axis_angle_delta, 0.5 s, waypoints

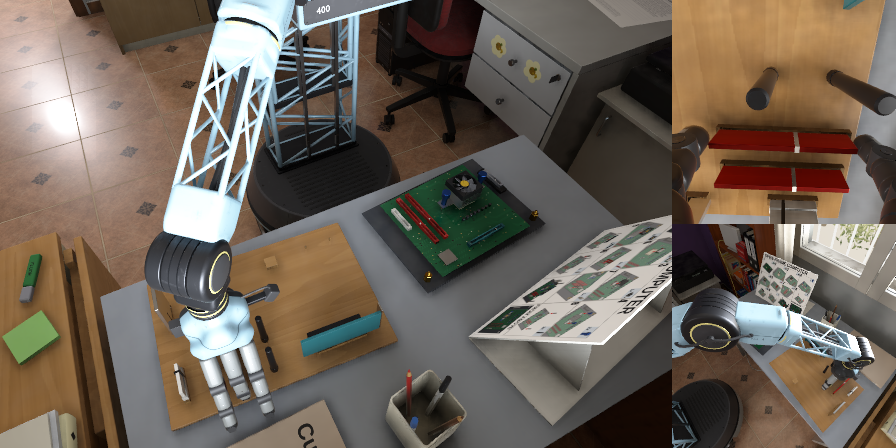R 785 -537 788, 0 0 -100, 100 -9 0, 135, tips 0 -82 178, 30 123 159, 0 76 180, -30 121 160. Camera 1146 -508 1552, -55 27 -79, 45 89 -1

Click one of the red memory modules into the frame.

position: 0.0 0.0 -0.3; rotation: 0.00 -0.03 1.00 0.5; gripper: 14.5; thumb: 0.0 -0.3 -0.2; index: 0.0 0.1 -0.1; middle: 0.0 0.7 -0.2; ring: 0.0 0.5 -0.5
